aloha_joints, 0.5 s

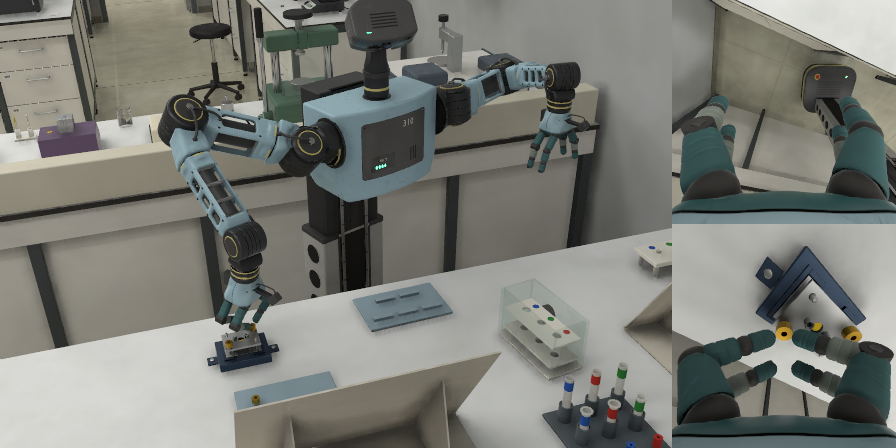R joints 43 126 -77 129 -87 61 -105, 200 -493 53, -12 -4 -99, 36 -93 0, 14, tips 19 -15 109, 19 15 109, -19 15 109, -19 -15 109. L joints 97 110 -77 134 -78 106 -64, 279 402 211, 0 0 -100, 0 -100 0, 112, tips 19 66 131, 19 -66 131, -19 -66 131, -19 66 131. Torso joints 756. Base. Camera 1361 -1053 988, -72 50 -48, 59 81 -4
[1.695, 1.912, -1.341, 2.337, -1.356, 1.849, -1.121, 1.00, 0.019, 0.066, 0.131, 0.019, -0.066, 0.131, -0.019, -0.066, 0.131, -0.019, 0.066, 0.131, 0.752, 2.202, -1.339, 2.249, -1.518, 1.060, -1.838, 0.12, 0.019, -0.015, 0.109, 0.019, 0.015, 0.109, -0.019, 0.015, 0.109, -0.019, -0.015, 0.109, 0.756, 0.000, 0.000, 0.000]

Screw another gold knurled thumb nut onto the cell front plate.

[1.695, 1.911, -1.340, 2.336, -1.355, 1.850, -1.120, 1.00, 0.019, 0.066, 0.131, 0.019, -0.066, 0.131, -0.019, -0.066, 0.131, -0.019, 0.066, 0.131, 0.744, 2.225, -1.345, 2.280, -1.641, 0.966, -2.725, 0.07, 0.019, -0.012, 0.109, 0.019, 0.012, 0.109, -0.019, 0.006, 0.109, -0.019, -0.006, 0.109, 0.756, 0.000, 0.000, 0.000]
